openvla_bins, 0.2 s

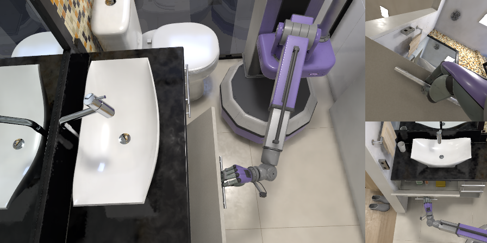R 151 254 1136, -94 34 9, -23 -40 -89, 0, tips 15 46 120, 19 57 121, 2 49 122, -12 51 119, -27 58 108. Camera 1307, -6 -42 -91

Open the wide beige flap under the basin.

152 137 149 127 104 138 0 128 128 128 128 128 128 128 128 128 128 128 128 128 128 128
